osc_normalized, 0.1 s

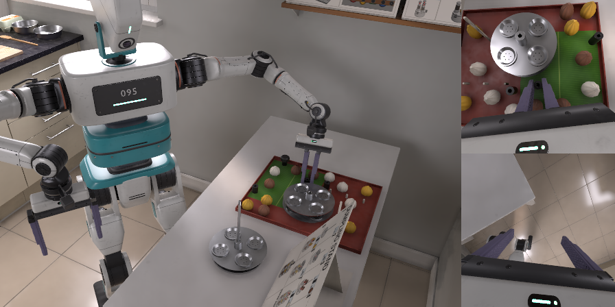R 409 -251 938, 0 0 -100, 1 -100 0, 128. L 322 574 807, 30 -29 -91, -70 -71 0, 21. Base. Camera 1292 -236 1758, -74 37 -56, 44 90 2

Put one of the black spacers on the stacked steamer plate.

[0.000, 0.000, 0.000, 0.000, 0.000, 0.000, -1.00, 0.001, 0.000, 0.018, 0.000, 0.000, 0.000, 0.74, 0.000, 0.000, 0.000]
